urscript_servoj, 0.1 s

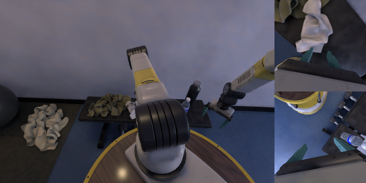R joints -28 63 -6 97 -8 24 32, 563 76 699, 0 0 -100, 0 100 0, 110. L joints 57 81 5 82 -53 17 -110, 385 537 472, -6 2 -100, 97 -25 -7, 56. Camera -81 63 1404, 47 52 -71, 74 -67 0
servoj([-0.4820, 1.0995, -0.1039, 1.6942, -0.1313, 0.4193, 0.5535]) # right
rq_move(0) # right
servoj([0.9918, 1.4145, 0.0886, 1.4253, -0.9213, 0.3005, -1.9195]) # left
rq_move(125) # left

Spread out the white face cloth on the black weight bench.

servoj([0.9943, 1.4513, 0.0900, 1.3844, -0.9227, 0.3012, -1.9238]) # left
